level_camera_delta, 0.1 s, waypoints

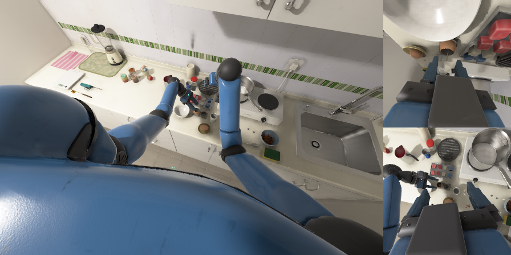R 124 474 492, -1 82 57, 100 0 1, 94. L 25 752 565, 61 77 -21, 33 -1 94, 43. Camera 836, 0 89 46, 100 0 0

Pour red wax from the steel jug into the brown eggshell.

R501500500 L473460527513506521551
